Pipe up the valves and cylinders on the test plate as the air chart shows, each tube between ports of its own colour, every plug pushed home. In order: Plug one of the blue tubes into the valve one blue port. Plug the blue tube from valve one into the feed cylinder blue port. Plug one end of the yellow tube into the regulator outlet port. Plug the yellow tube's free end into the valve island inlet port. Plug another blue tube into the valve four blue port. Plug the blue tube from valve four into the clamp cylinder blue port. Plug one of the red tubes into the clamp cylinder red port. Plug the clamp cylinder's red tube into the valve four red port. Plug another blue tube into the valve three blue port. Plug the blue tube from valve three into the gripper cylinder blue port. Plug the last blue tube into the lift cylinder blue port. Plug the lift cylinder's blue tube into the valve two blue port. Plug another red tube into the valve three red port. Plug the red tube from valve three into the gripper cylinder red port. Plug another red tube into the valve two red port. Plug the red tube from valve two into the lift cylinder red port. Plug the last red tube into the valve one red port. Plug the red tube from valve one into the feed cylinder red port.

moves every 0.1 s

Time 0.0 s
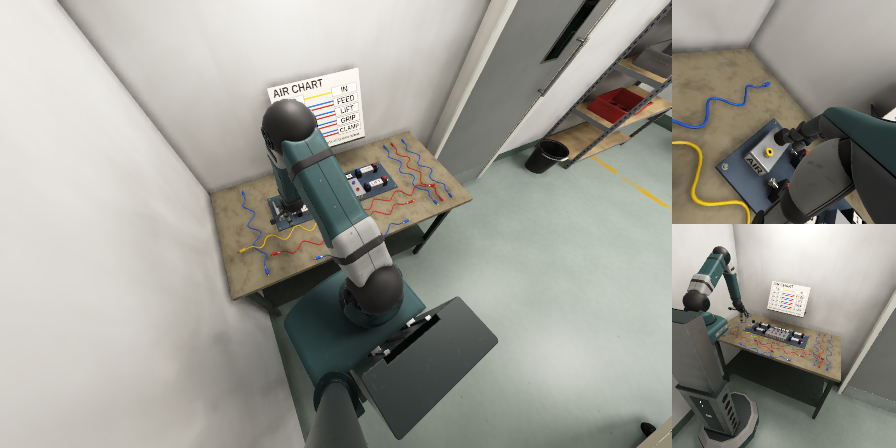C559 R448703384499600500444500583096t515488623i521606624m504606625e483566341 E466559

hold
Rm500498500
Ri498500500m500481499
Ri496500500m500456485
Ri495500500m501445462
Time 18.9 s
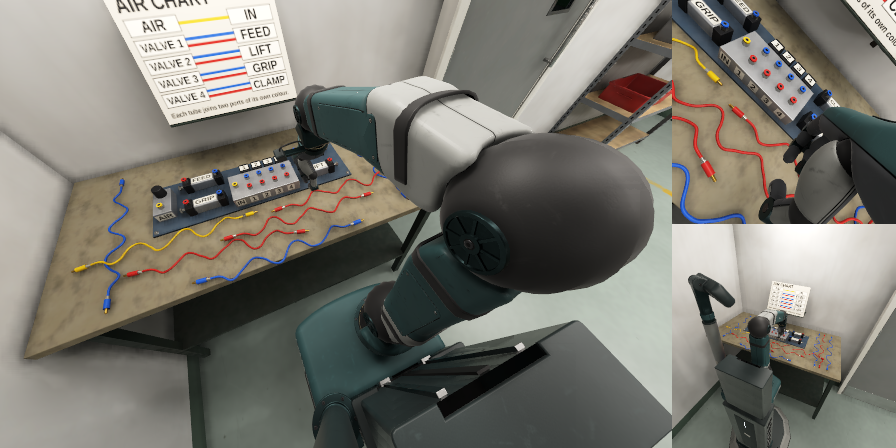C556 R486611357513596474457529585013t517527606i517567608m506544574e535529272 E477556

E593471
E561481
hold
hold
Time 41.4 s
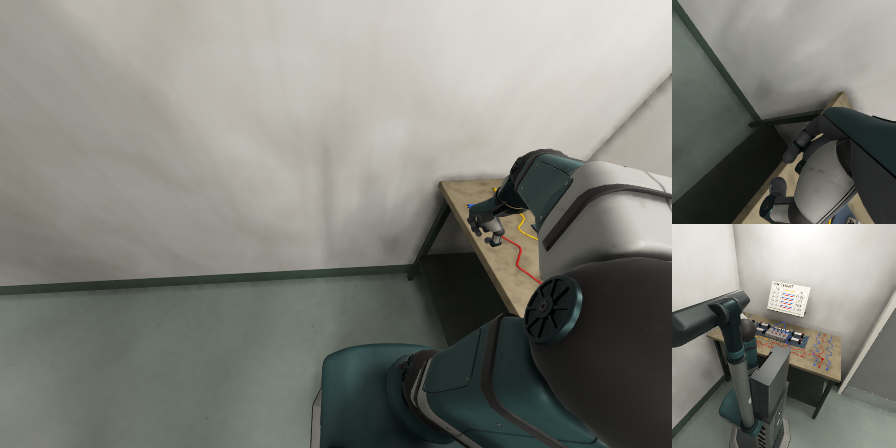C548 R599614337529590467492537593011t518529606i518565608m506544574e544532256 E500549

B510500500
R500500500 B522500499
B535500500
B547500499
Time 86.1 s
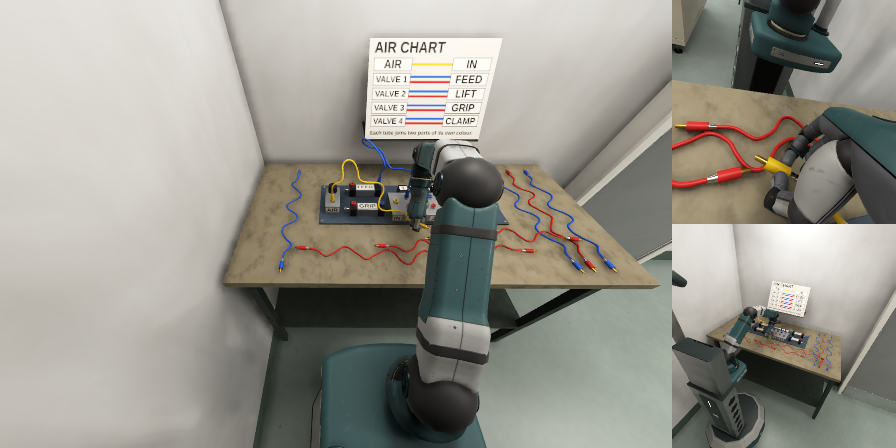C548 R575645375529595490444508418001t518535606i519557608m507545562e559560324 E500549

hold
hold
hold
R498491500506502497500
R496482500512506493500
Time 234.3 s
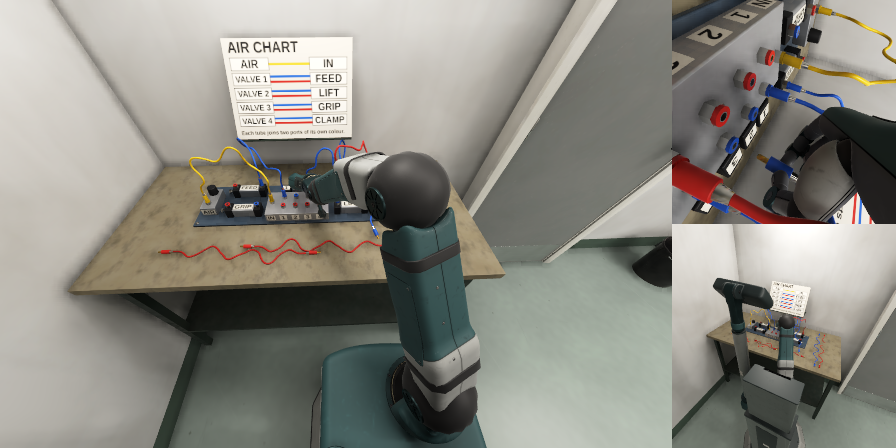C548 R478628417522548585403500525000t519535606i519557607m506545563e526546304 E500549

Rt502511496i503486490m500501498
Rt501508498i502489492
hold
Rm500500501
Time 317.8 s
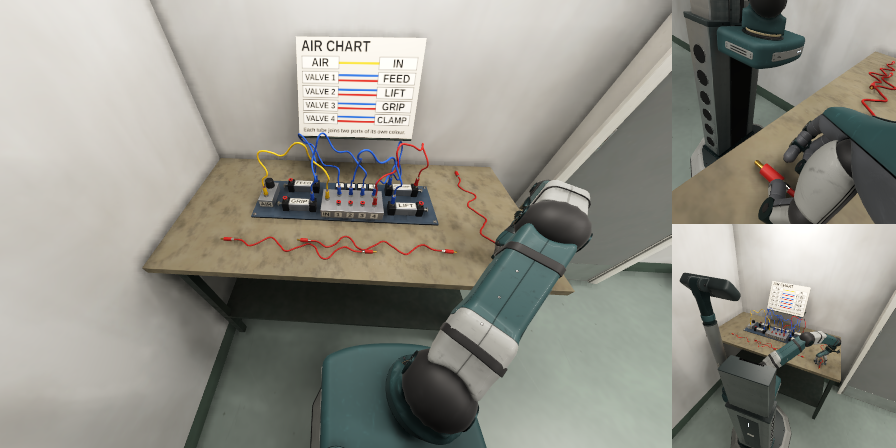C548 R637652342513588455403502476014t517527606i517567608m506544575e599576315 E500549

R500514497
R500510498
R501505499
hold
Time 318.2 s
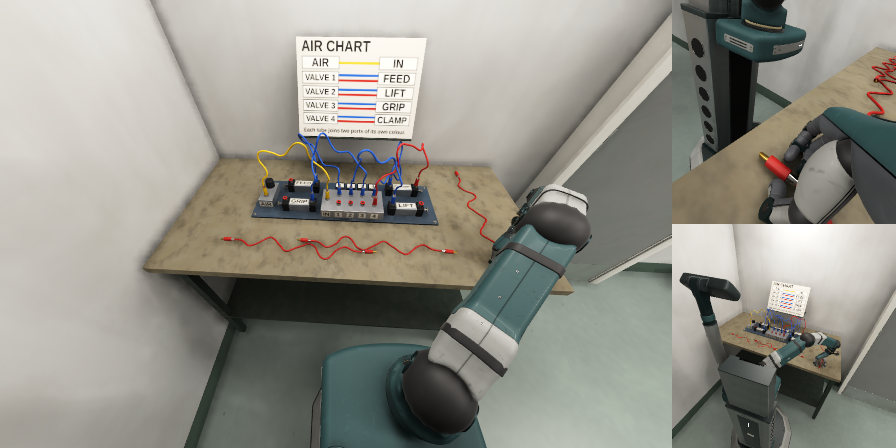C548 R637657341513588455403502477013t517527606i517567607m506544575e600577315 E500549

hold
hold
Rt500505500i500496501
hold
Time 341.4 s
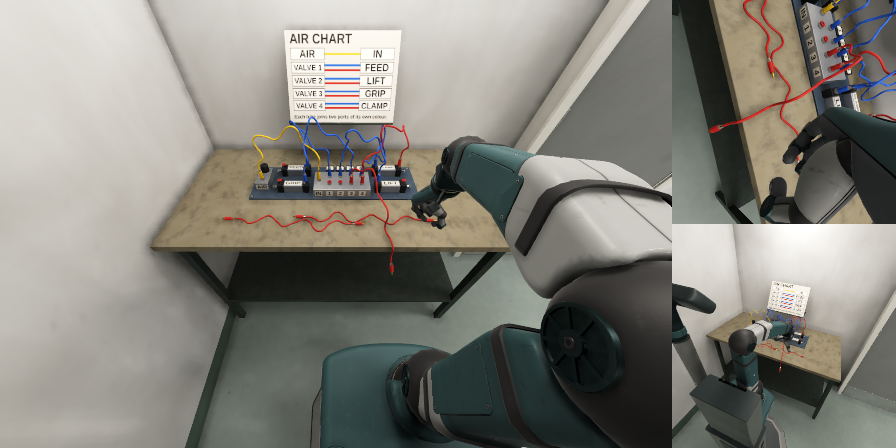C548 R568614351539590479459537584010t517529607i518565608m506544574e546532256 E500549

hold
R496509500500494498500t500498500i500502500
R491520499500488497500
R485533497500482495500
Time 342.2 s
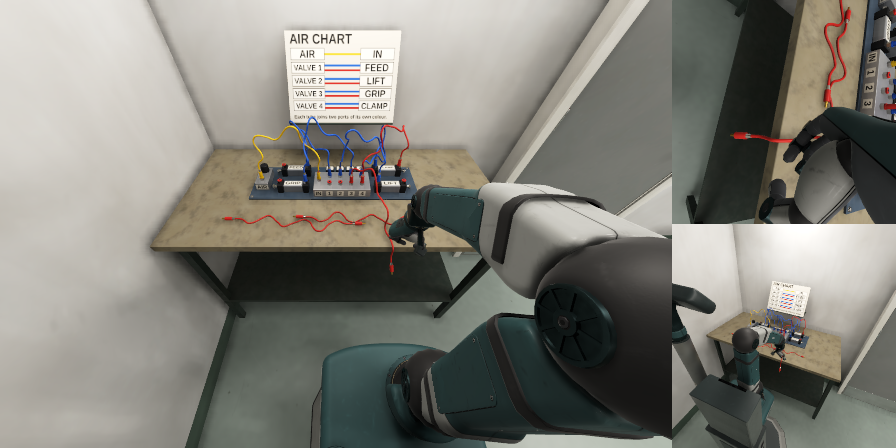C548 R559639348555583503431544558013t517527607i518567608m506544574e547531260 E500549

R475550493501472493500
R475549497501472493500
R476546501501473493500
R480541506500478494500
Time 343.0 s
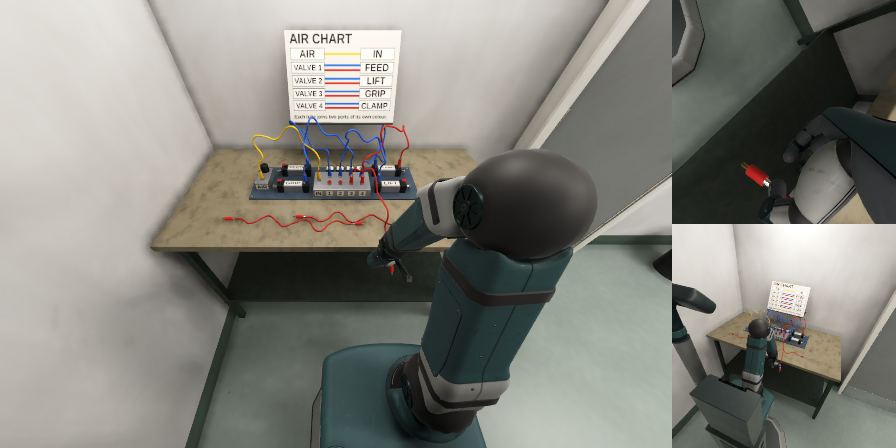C548 R549668352558575532419555519013t517527607i518567608m506544574e545536288 E500549

hold
hold
hold
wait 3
R500499500
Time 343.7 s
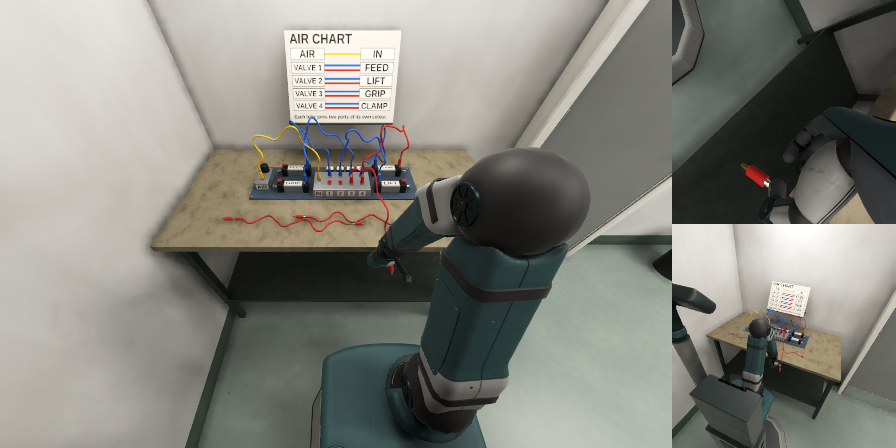C548 R549668353558575532419555520013t517527607i518567608m506544574e545536289 E500549

hold
hold
hold
R504507501502501500500
R508513503503503500500
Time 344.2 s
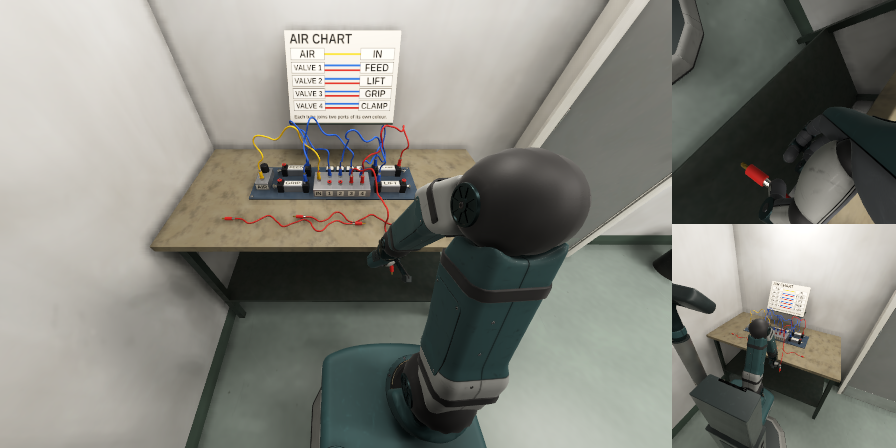C548 R549668353558575532419555520013t517527607i518567608m506544574e545536290 E500549

R510517504503504500500
R510515505502503500500
R508512503501502500500
R507508503501502500500
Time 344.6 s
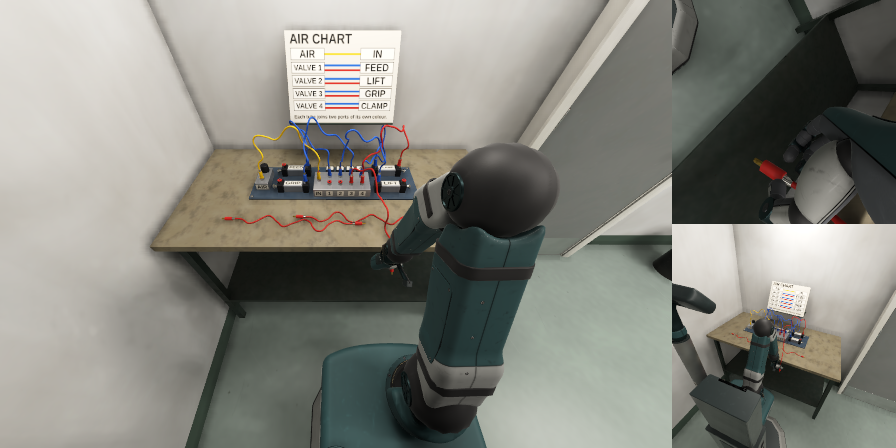C548 R553675355559574532420554525013t517527607i518567608m506544574e546539297 E500549

R504504502
hold
hold
hold
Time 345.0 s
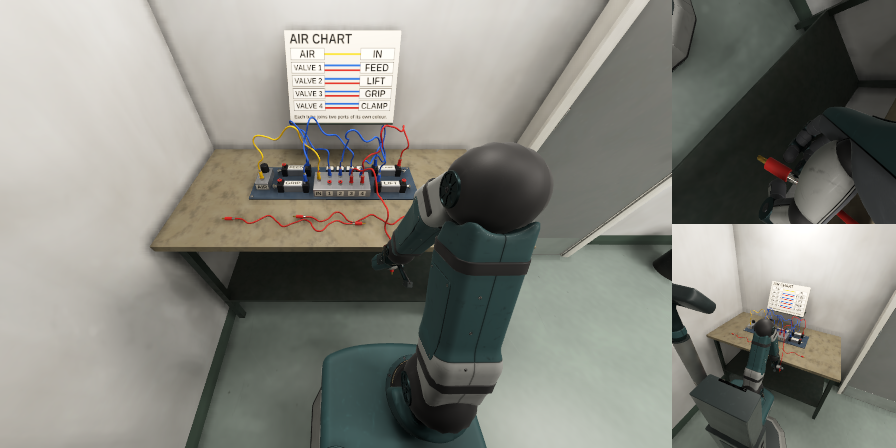C548 R554676355560574532420553527013t517527607i518567608m506544574e547540298 E500549

Rt500505500i500495500
hold
Ri500495500
Ri500495500
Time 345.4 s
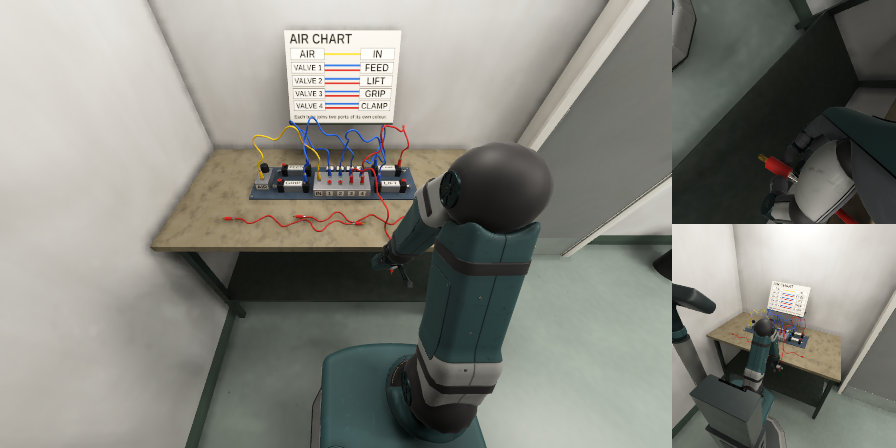C548 R554676355560574532420553527007t517531607i518563608m506544574e547540298 E500549

Rt500501500i500495500
Rt500498500i501495500
Ri500499499
Rt501508496i501493496m500500498
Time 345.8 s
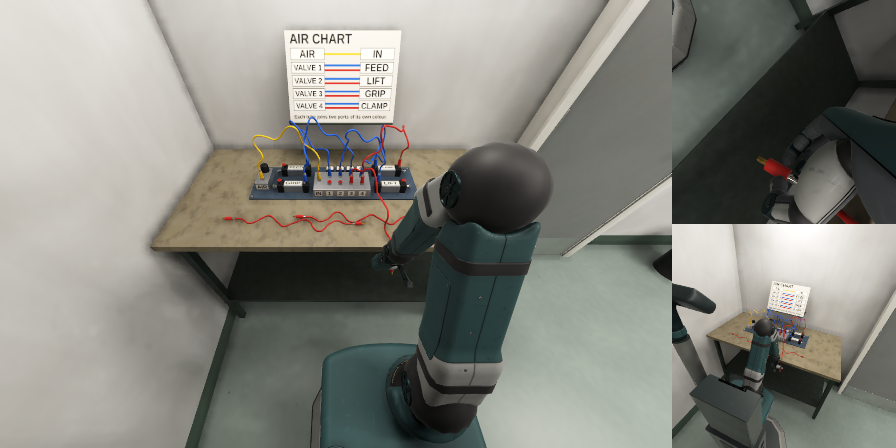C548 R554676355560574532420553527005t517531607i518558608m506544574e547540298 E500549

Rt502517491i503486491m500500497
Rt503522487i504481487m500500497
Rt503519489m500500497
Rt503520489i505480486m500500497
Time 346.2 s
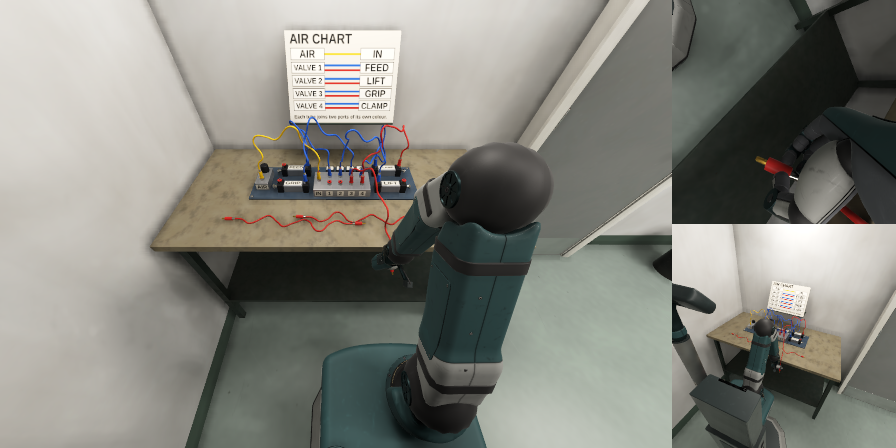C548 R554676355560574532420553527001t518535605i519557607m506544571e547540298 E500549

Rt503520488i504480486m500500497
Rt503520488m500500497
Rm500500497
hold
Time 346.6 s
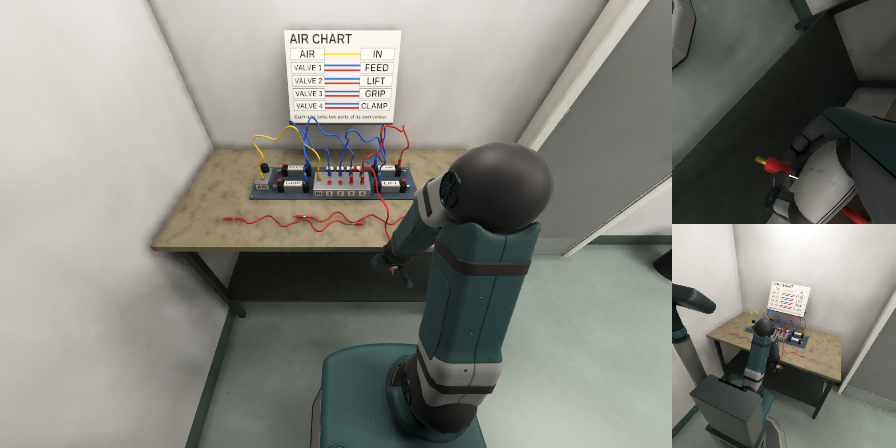C548 R554676355560574532420553527000t518536605i519558608m506544567e547540298 E500549

R500497499m500500497
R498489498500499500500
R496482497
R494477497500498500500m500501498
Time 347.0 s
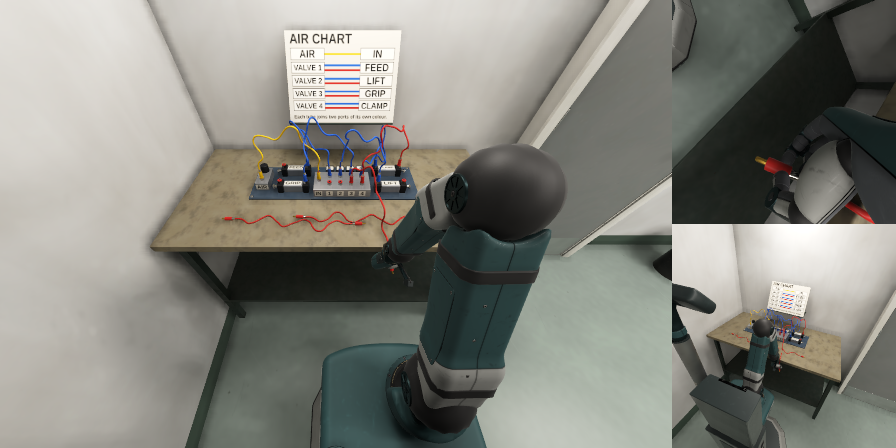C548 R554673355560574532420553526000t518536605i519558608m506544564e547538294 E500549

R495477497
R496480498500499500500
R497486498499499500500
hold
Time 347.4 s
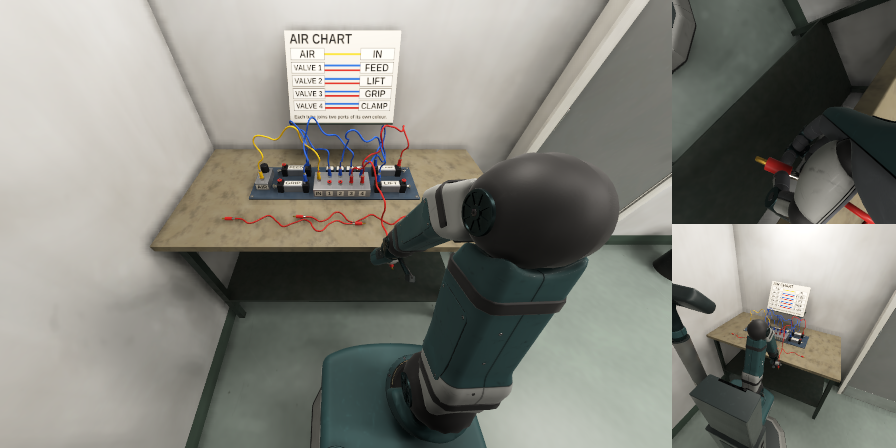C548 R552665354559574533419553525000t518536605i519558608m506545563e546535284 E500549

hold
hold
hold
R497489497
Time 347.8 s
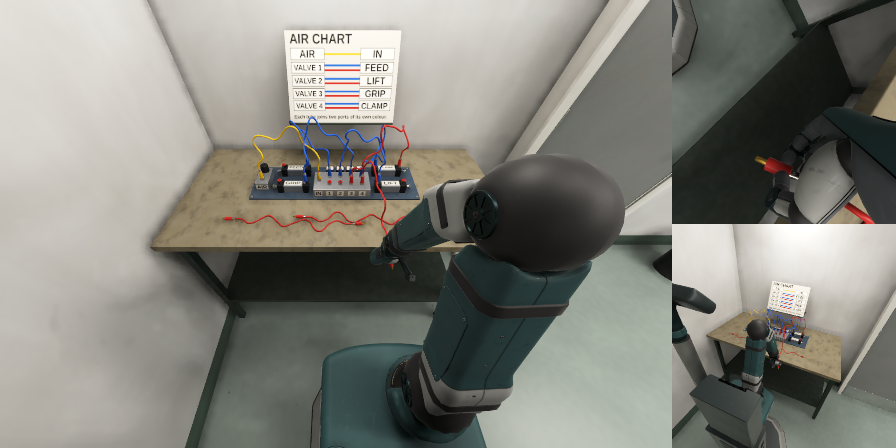C548 R551664353559574533419554524000t518536605i519558608m506545563e546535284 E500549

R492479495501499501500
R480471492502497502500
R468469492502495503500
R458470498503494504500
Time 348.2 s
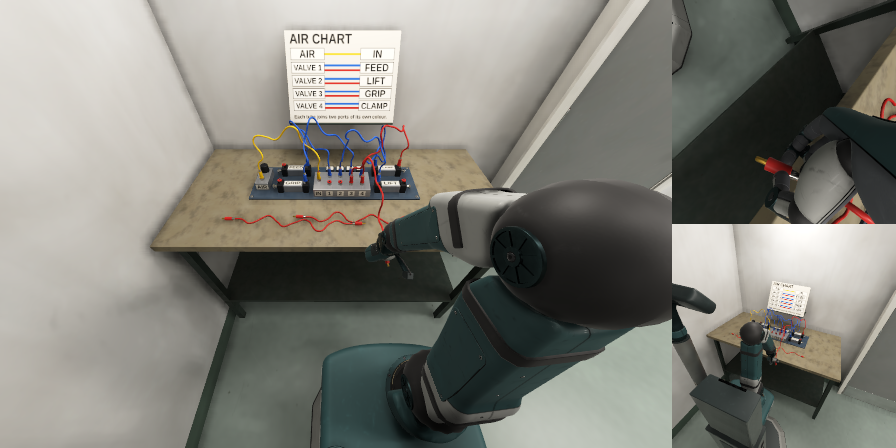C548 R544654351556574537417551522000t518536605i519558608m506545563e546532270 E500549

R453473506505494505500
R450477515505494506500
R449479520505495506500
R449482524506495506500
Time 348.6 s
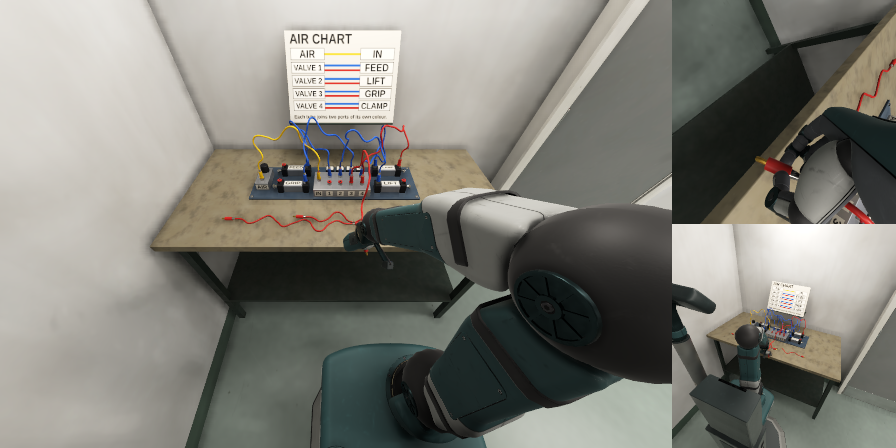C548 R525643356547575546412544519000t518536605i519558608m506545563e546532266 E500549

R450484527506496507500
R451485530506497507500
R452486532506498507500
R454487534506498507500
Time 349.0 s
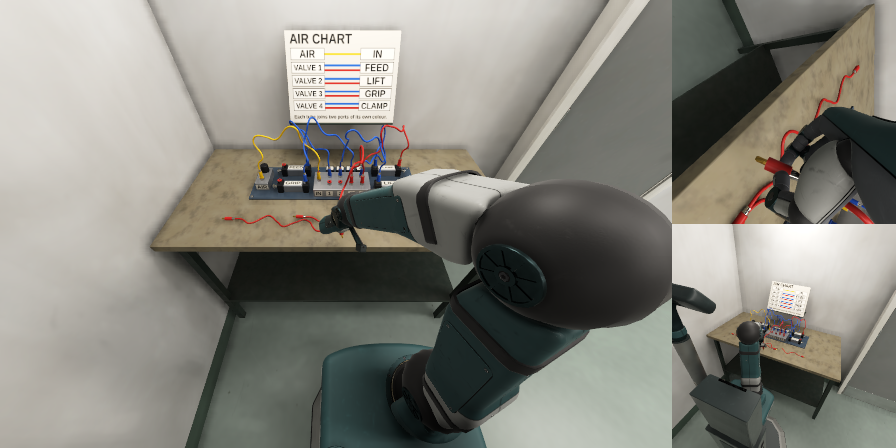C548 R506637368539575554408535518000t518536605i519558608m506545563e542533274 E500549

R455488535506498507500
R456489537507498507500
R457490538507499507500
R457490539506499507500
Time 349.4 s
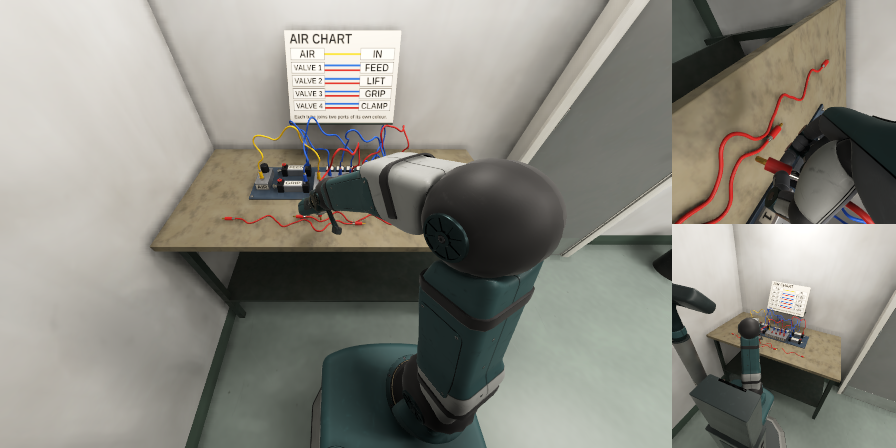C548 R489632384531573561405525519000t518536605i519558608m506545563e535536284 E500549

R458491540506499506500
R459492540506499506500
R460493541507499506500
R461494542507500507500
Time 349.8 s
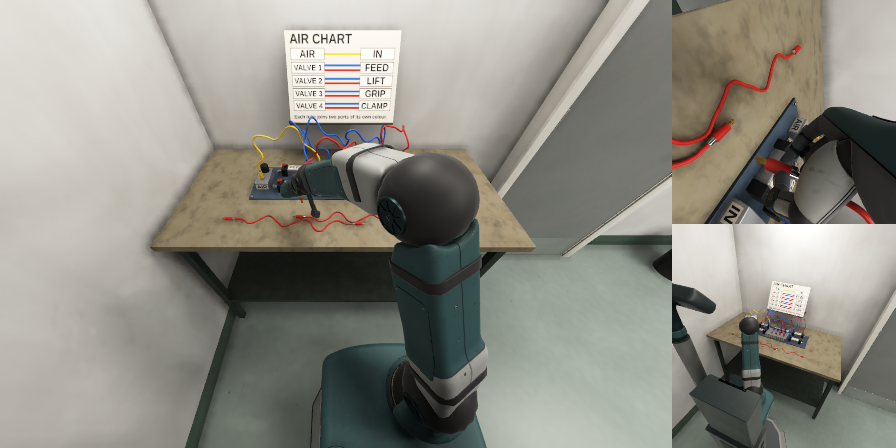C548 R472628400525571566403516520000t518536605i519558608m506545563e527542296 E500549

R462495543507500506500
R463496544507500506500
R464497545507499505500
R468499543507499504500
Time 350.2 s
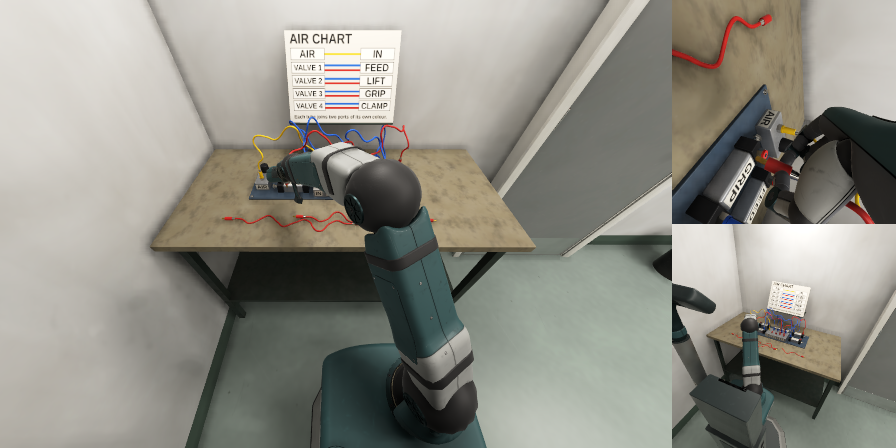C548 R458626418520567572402506521000t518536605i519558608m506545563e518552308 E500549

R473502540506500504500
R479505535505500503500
R484507531504500502500
R491509525504500501500
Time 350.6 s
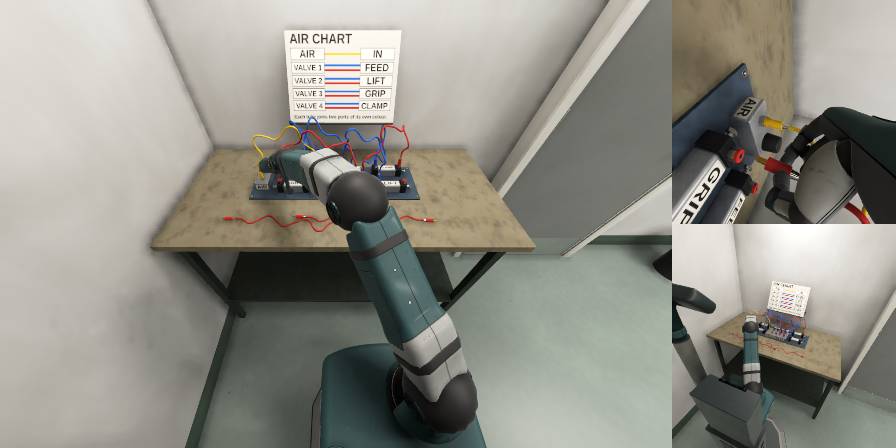C548 R449627432517563576402502521000t518536605i519558608m506545563e512564318 E500549

R496510519503501501500
R499507510
hold
hold
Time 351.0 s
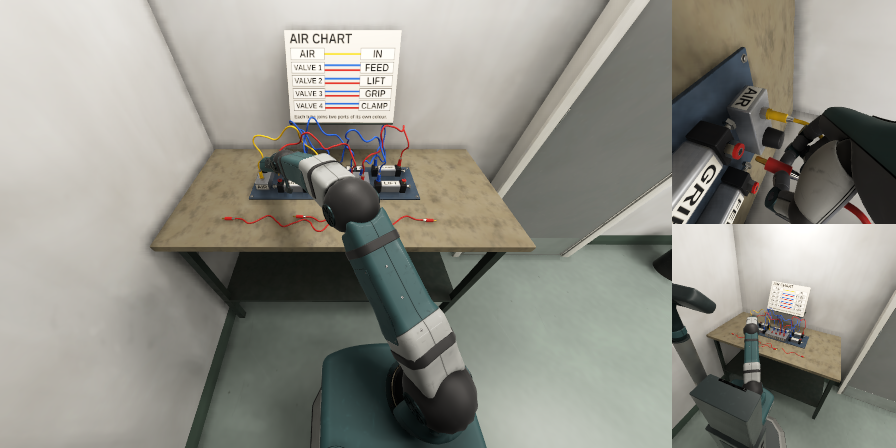C549 R448630438517561577402500522000t518536605i519558608m506545563e511569321 E500549

hold
R499500500500500500500
hold
R500500500
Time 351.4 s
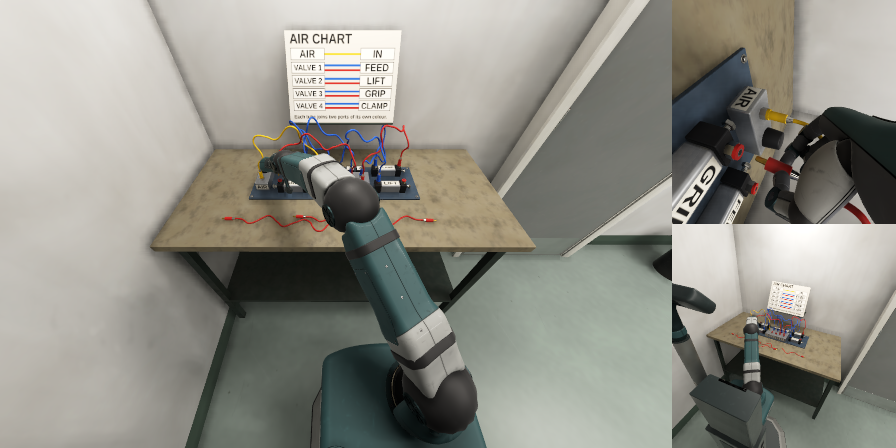C548 R447630438517561577402500522000t518536605i519558608m506545563e511569322 E500549

R501505499
R501510498
R500512497
R500511498
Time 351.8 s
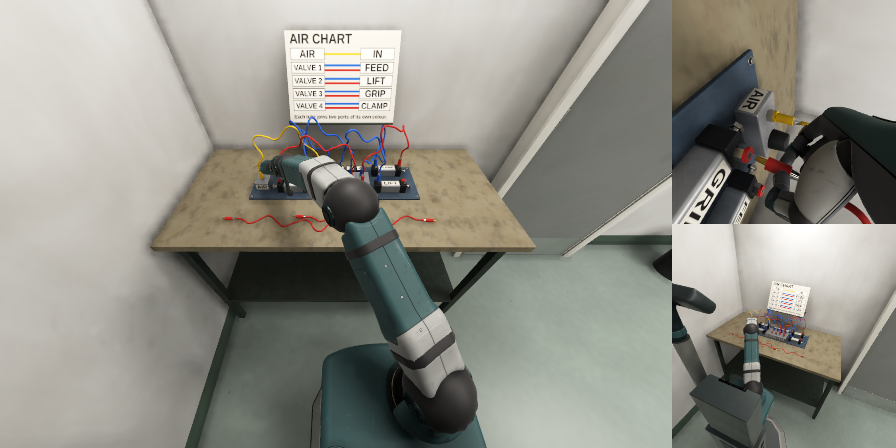C548 R448633438517561577402500522000t518536605i519558608m506545563e511569322 E500549

R499508497
R499506496500499500500
hold
R499503498
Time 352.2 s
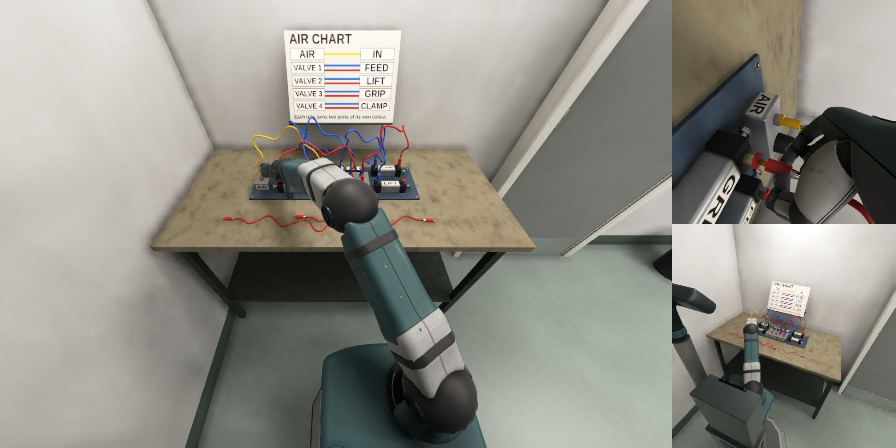C548 R447635437517561578402500521000t517536605i519558608m506545563e510569322 E500549

hold
hold
hold
R500507499
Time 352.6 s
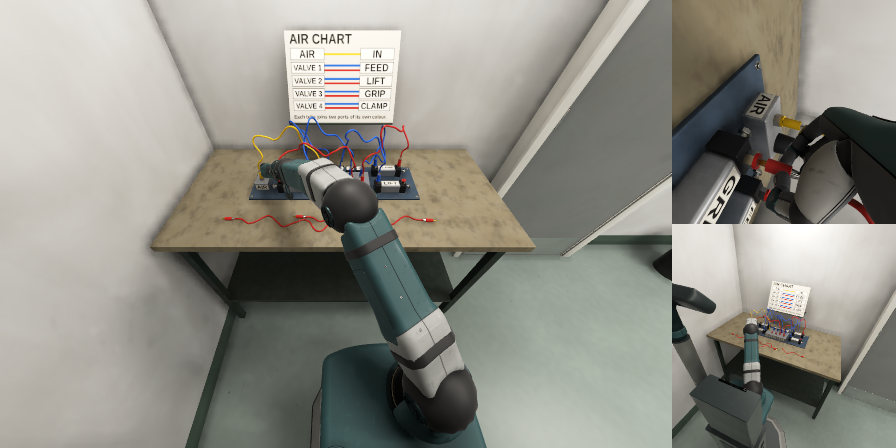C548 R447635437517561578402500521000t517536605i519558608m506545563e510569322 E500549

R501511498
R501514498
R501515498
hold
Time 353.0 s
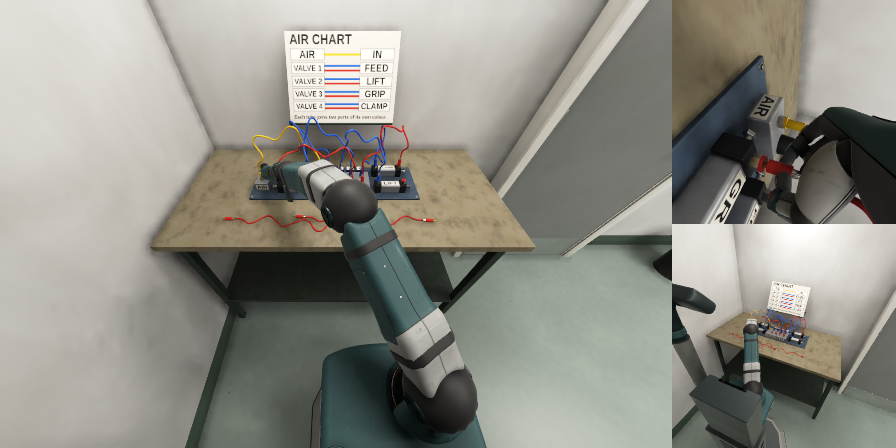C548 R447637437516560578402499521000t516536605i518558608m506545563e510570322 E500549

R501512499
hold
hold
R500503500
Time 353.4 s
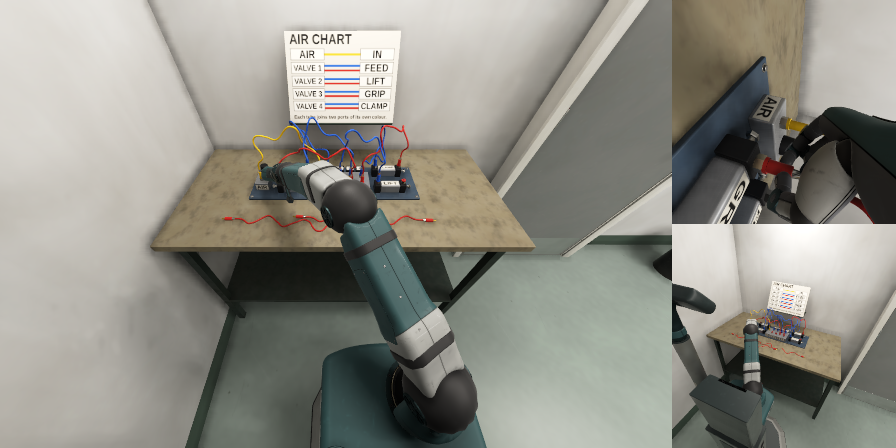C548 R447638436516560578402499521000t516536605i518558608m506545563e510570322 E500549

R500498500
R500497500
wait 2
R500498499t502511494i502488493
Rt499500500i500499500
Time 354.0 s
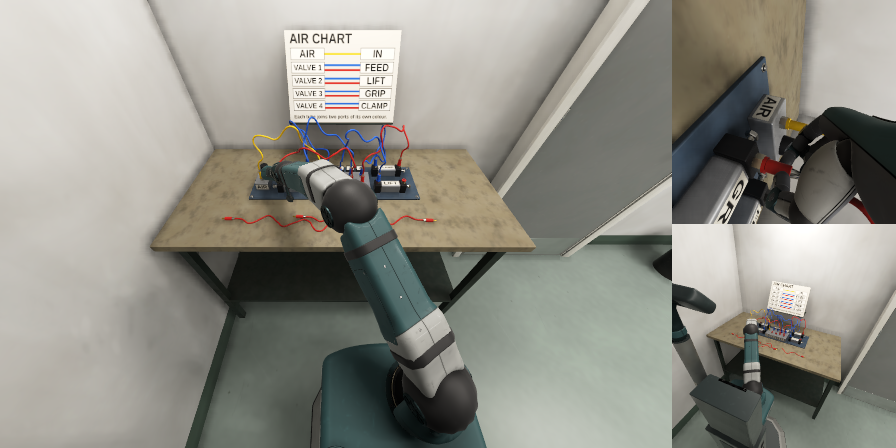C548 R447637436517561578402500521001t517536605i518558608m506545563e510570322 E500549

Rt500498500i500502500
Rt500496500i500504500
Rt500493500i500507499m500499503
Rt500493500i499507499m500499507
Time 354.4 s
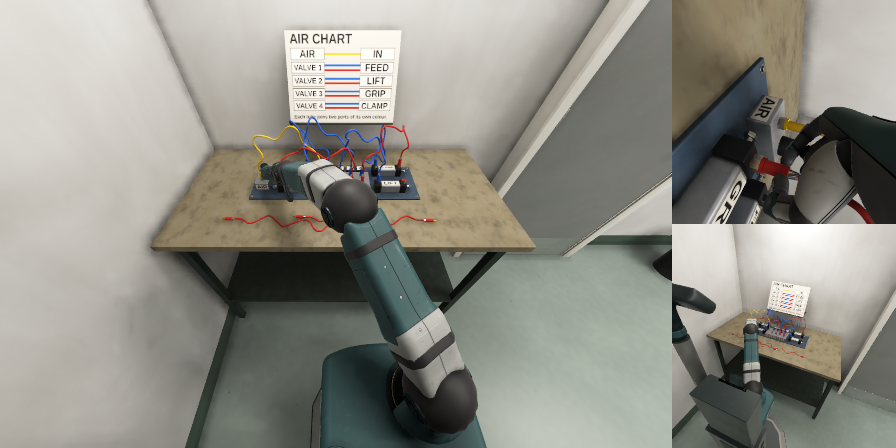C548 R447637436516561578402500521007t517531606i518562608m506545563e510569322 E500549

Rt500497501i499504500m500498507
Rm500499507
Rt501502500i500499500m500500505
hold
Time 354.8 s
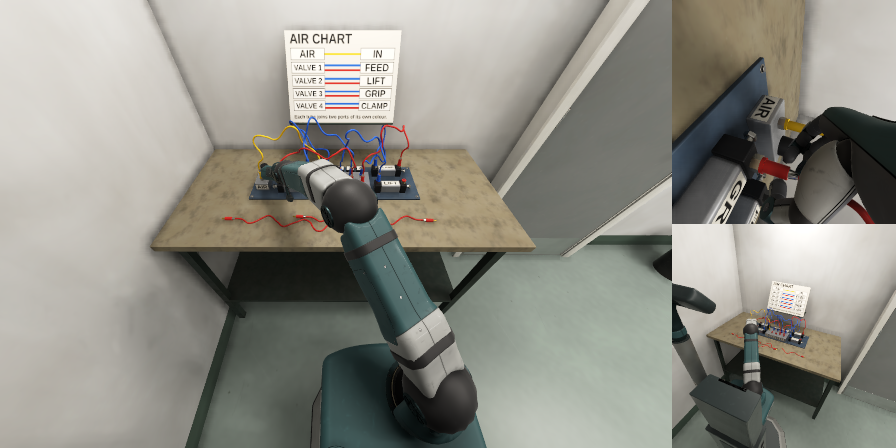C548 R447637436516561577402500521011t517528607i517566608m506543572e510569322 E500549

R500501500m500501503
hold
Rm500501503
hold
Rm499501502
R499499496t500498501i500501500
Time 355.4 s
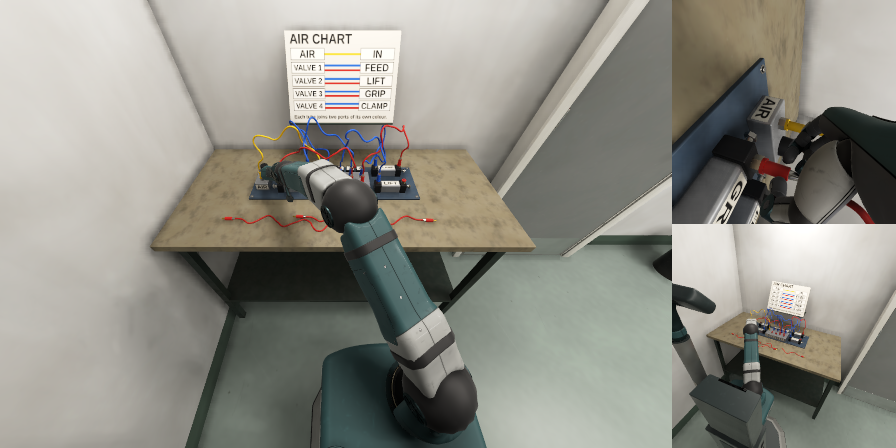C548 R447637436516561578402500521010t518529606i518565608m506544574e510569322 E500549

R497496486500499500500
R495490476500498500500t500499500
R494482471500497500500m500499499
R493479470498498502500
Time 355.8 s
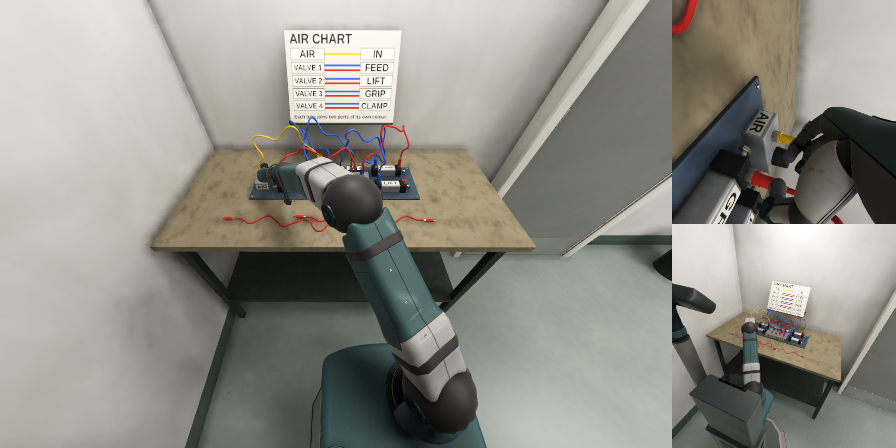C548 R445633428514561578402500518012t518528606i518566608m506544575e511563316 E500549

R490481471495500505500
R486488474489505510500
R481498480483511517500
R479505485479515521500
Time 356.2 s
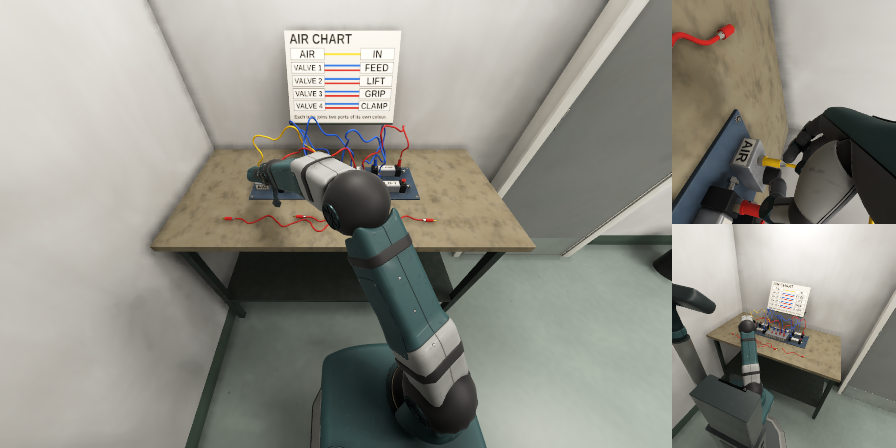C548 R441628418510570571403492522012t518528606i518566608m506543574e511557311 E500549

R478510486477517523500
R477510486477518523500
R477512486477519523500
R477511486478519522500
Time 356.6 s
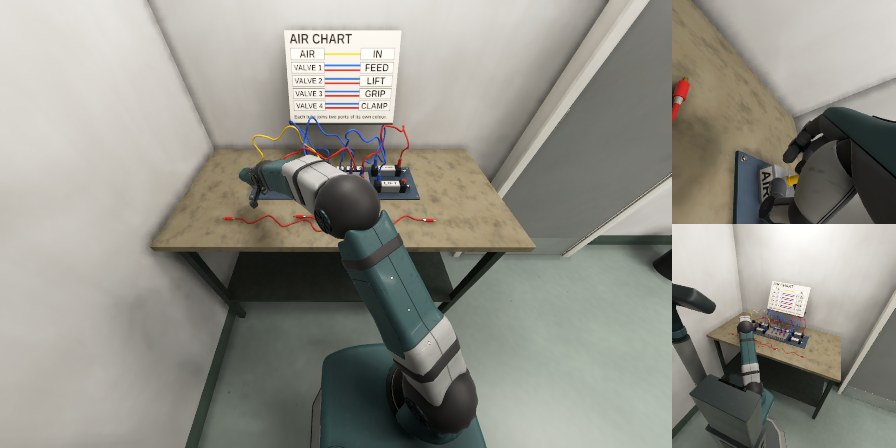C548 R431633411499590544418474551012t518528606i518566608m506543574e508560311 E500549

R477511485478519522500
R477509485479519522500
R478509484478520522500
R478509483478520521500
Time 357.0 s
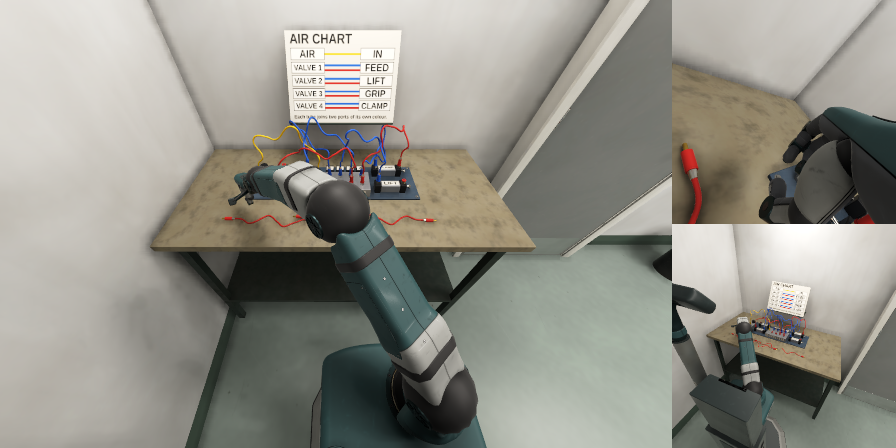C548 R420638403475596514448474582012t518528606i518566608m506543574e505563312 E500549

R478509483478520521500
R479510484479521521500
R479513484479521521500
R481517487482517517500
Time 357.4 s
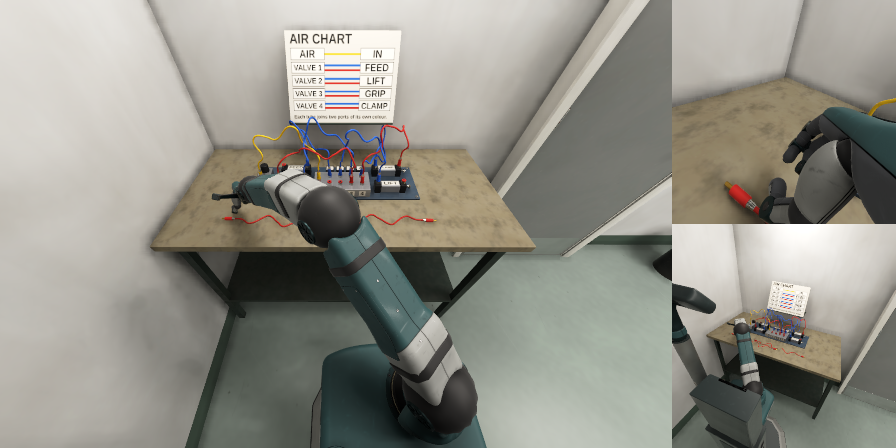C548 R410642396449586497480492598012t518528606i518566608m506543574e501565311 E500549

R486520492488511511500
R491517496494505505500
R496509498
R499501499500500501500
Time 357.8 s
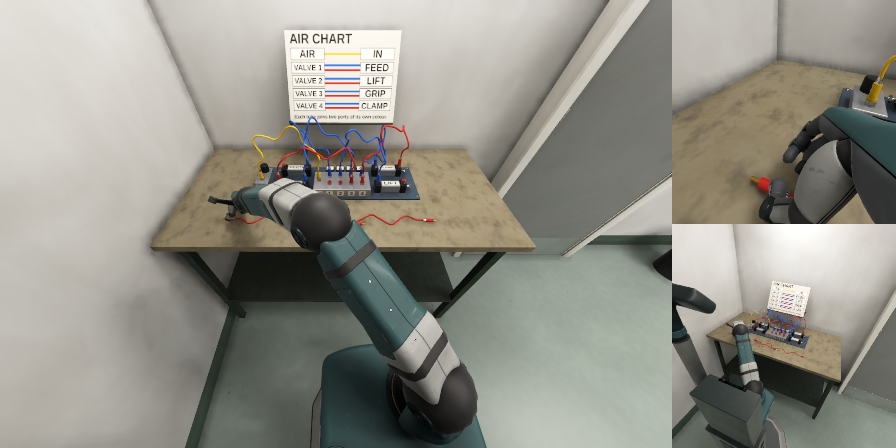C548 R406648393440580493491502600012t518528606i518566608m506543574e498569312 E500549

R501499500
hold
R500504500
R499511500
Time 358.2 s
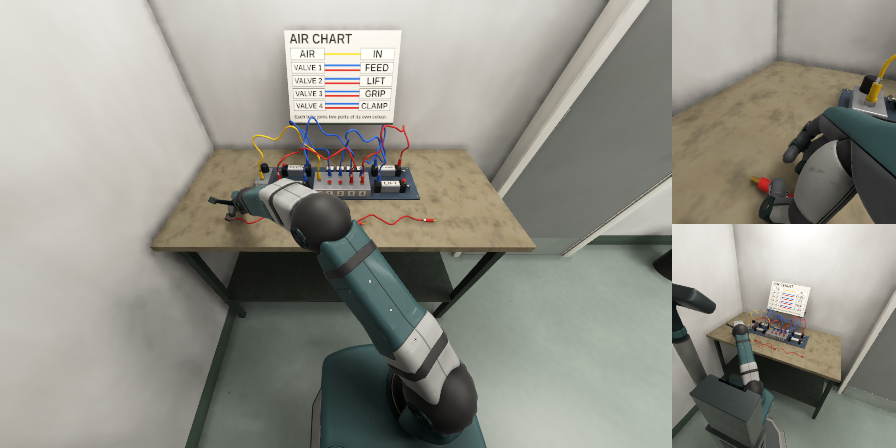C548 R406648393440579494491501600012t518528606i518566608m506543574e498569312 E500549

R497516500
R497518500500499500500
R497515499
R498512499
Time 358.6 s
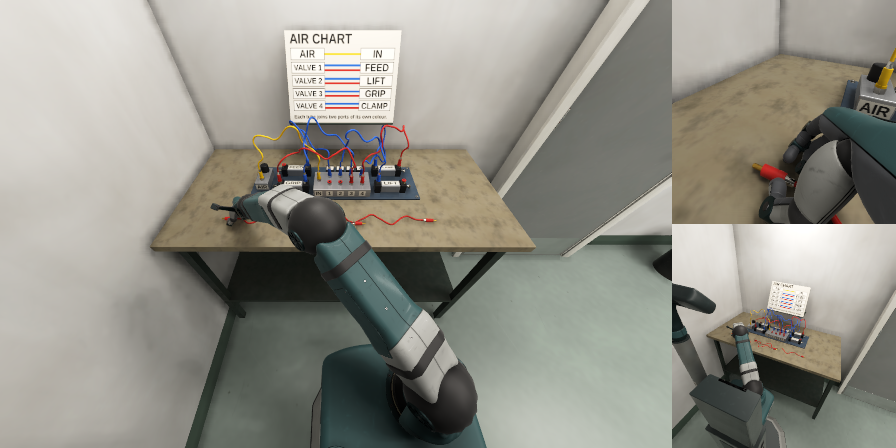C548 R405655393440580493490501600012t518528606i518566608m506543574e496572313 E500549

R499507500
R500504500
hold
hold
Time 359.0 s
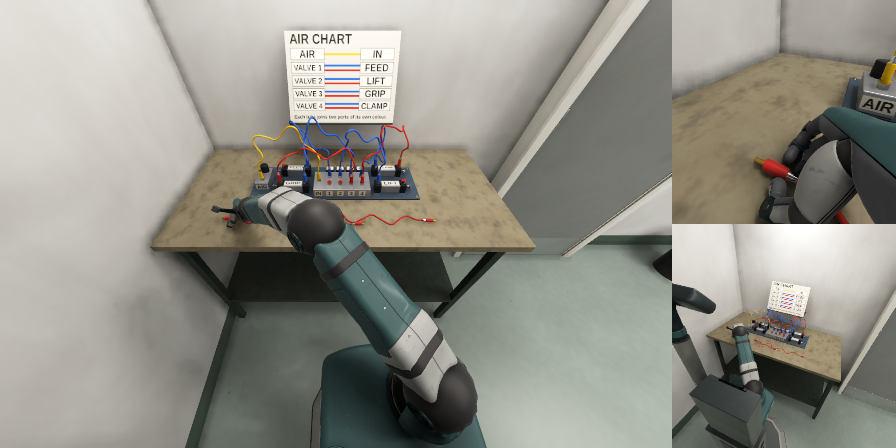C548 R404657393440579493490501600011t518528606i518566607m506543574e495574314 E500549

Rt500502500i500498500
Rt500505500i500495500
hold
Ri500496500
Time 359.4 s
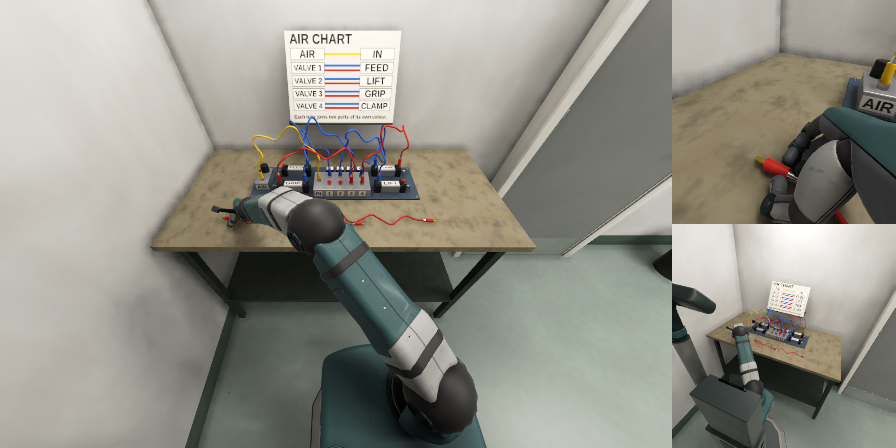C548 R404657393440579494490501600006t518531606i518563607m506543574e495573314 E500549

Ri501496500
Rt499497500i500496501
Ri500496501
Rt500500499i500499500
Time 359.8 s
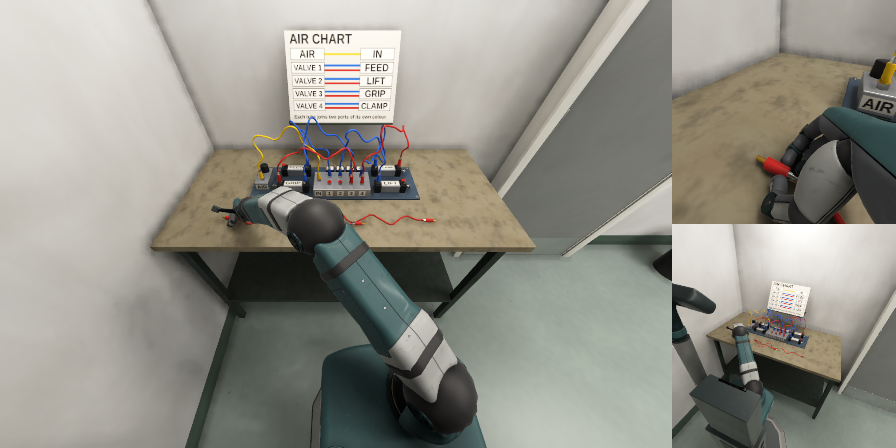C548 R404656393440579493490501600005t518530606i518559608m506543574e495573313 E500549

Rt501512496i502491495m500501498
Rt502520490i503485489m501500497
Rt503523488i504481487m501500497
Rm500500497
